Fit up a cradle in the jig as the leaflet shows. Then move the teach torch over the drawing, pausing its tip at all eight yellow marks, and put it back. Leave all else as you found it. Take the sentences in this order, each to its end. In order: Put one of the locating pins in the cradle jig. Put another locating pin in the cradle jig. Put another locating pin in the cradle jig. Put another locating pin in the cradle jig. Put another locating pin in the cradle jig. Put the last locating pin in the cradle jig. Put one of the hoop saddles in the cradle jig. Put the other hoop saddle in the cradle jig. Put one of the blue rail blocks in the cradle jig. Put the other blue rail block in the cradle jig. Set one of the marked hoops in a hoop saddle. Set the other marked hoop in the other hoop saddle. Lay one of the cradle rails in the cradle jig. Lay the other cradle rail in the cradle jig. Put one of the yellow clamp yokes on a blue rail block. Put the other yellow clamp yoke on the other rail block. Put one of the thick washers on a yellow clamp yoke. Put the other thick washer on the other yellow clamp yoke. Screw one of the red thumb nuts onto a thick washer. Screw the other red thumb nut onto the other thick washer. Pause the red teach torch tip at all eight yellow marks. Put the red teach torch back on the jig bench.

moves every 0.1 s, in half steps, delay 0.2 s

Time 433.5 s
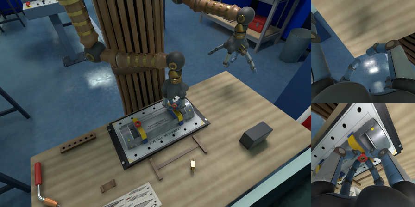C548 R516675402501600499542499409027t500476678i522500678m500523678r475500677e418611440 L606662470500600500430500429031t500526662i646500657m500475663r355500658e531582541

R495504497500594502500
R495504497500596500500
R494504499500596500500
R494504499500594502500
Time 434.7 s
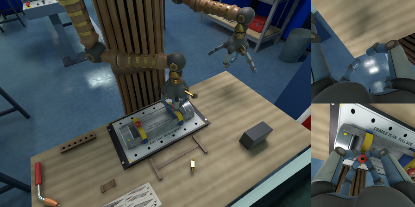C548 R515676402499600500400499497027t500476678i521500678m499523678r474499678e419611440 L606662470500600500430500429031t500526662i646500657m500475663r355500658e531582541

R498500500500500500500
hold
hold
hold
R498500500
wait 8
Rt499509495i488500494m500487493r514500493
R498502500t500502499i497500499m500497499r504500499
R498504500t500499500i501500500m500501500r499500500
Rt500499500i501500500m500501500r499500500
Rt500498500i502500500m500502500r499500500
R498504501t500498500i502500500m500502500r498500500
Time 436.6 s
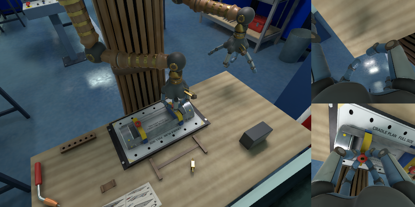C548 R515675402499600500400499499030t500475678i522500679m499525679r472499678e419611439 L606662470500600500430500429031t500526662i646500657m500475663r355500658e531582541

Rt500494500i509500500m500507500r495500500
Rm501506500r494500500
Rr497500500
Rr500501500
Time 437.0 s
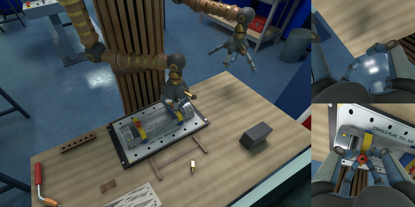C548 R515676402499600500400499499039t500470678i527500678m499529679r469499678e419611440 L606662470500600500430500429031t500526662i646500657m500475663r355500658e531582541

Rt500499501m500501500
R498498500
R498498500500488500500
R498500500500452500500
R498500501500420500500
